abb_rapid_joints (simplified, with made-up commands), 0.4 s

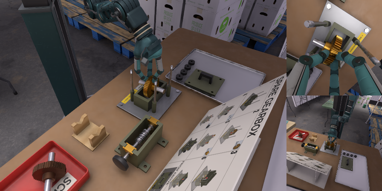R joints 69 3 111 16 -72 160, 253 -352 116, 6 -6 -100, -67 73 -8, 13, tips 0 -21 157, 10 6 154, -10 6 155. Torso joints 730. Base. Camera 120 -893 571, 14 69 -70, 98 -19 1
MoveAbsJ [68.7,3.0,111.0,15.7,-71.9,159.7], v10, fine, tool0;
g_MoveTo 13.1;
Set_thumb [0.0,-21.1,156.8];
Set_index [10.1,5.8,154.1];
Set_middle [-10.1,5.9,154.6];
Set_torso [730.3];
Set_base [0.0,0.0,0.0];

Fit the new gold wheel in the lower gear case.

MoveAbsJ [68.8,3.1,112.1,15.6,-72.8,159.9], v20, fine, tool0;
g_MoveTo 0.0;
Set_thumb [0.0,-0.6,148.1];
Set_index [1.5,0.8,149.5];
Set_middle [1.9,-0.6,148.0];
